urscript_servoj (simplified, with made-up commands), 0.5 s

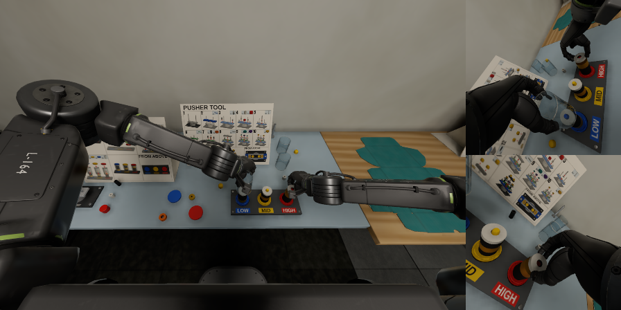R joints 87 67 -123 132 22 -59 92, 416 -232 110, 0 0 -100, 100 1 0, 31, tips 13 15 104, 20 59 105, 6 59 106, -9 36 47, -18 35 43. L joints 100 21 -116 122 45 -54 82, 415 -42 187, 0 0 -100, -77 64 0, 52, tips 13 -6 105, 20 -71 105, 6 -71 106, -9 -36 47, -19 -35 43. Torso joints 836. Base. Head 0 50. Camera 131 -2 652, 64 0 -77, 0 -100 0
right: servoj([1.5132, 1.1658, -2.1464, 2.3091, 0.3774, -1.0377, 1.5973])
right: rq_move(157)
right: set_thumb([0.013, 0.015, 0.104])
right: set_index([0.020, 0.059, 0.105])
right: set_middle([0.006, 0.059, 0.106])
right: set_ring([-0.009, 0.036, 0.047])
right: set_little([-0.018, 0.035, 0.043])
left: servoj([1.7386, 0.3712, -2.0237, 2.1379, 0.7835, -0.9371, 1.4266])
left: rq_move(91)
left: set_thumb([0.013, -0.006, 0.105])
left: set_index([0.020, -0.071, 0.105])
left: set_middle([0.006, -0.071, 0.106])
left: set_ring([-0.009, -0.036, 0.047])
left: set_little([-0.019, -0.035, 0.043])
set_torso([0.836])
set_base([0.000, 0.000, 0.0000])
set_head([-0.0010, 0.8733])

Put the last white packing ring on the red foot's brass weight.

right: servoj([1.4761, 1.1491, -2.1470, 2.2828, 0.3388, -1.0249, 1.6225])
right: rq_move(204)
right: set_thumb([0.014, 0.031, 0.101])
right: set_index([0.018, 0.051, 0.103])
right: set_middle([0.005, 0.052, 0.103])
right: set_little([-0.018, 0.034, 0.043])
left: rq_move(139)
left: set_thumb([0.014, -0.022, 0.104])
left: set_index([0.019, -0.064, 0.105])
left: set_middle([0.005, -0.062, 0.104])
left: set_little([-0.018, -0.036, 0.043])
set_base([0.000, 0.000, -0.0001])
